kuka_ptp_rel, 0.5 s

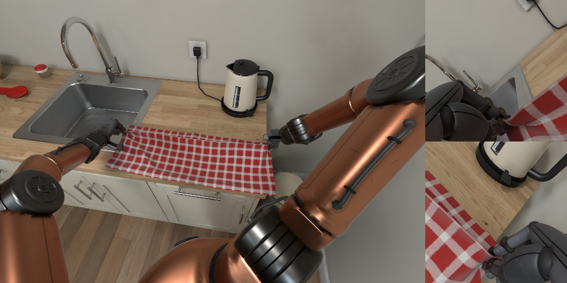R joints -92 -23 -148 125 33 -6 -57, 283 -495 55, -2 23 -97, 74 -65 -17, 0, tips 14 39 103, 19 44 106, 4 35 104, -11 38 102. L joints -5 78 1 57 -73 -21 45, 713 -63 52, 31 -38 -87, -74 48 -47, 0, tips 11 -38 103, 19 -41 105, 3 -38 105, -10 -38 102. Torso joints 215. Head -36 52. Camera 41 -45 688, 50 -36 -79, -59 -81 0

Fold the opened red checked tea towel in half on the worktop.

R: PTP_REL {A1 -0.33, A2 -2.38, A3 0.63, A4 -2.01, A5 11.46, A6 -1.70, A7 -12.01}
R: GRIP(0.4)
L: PTP_REL {A1 -0.44, A2 2.57, A3 0.16, A4 -3.05, A5 3.76, A6 0.72, A7 -3.23}
L: GRIP(0.6)
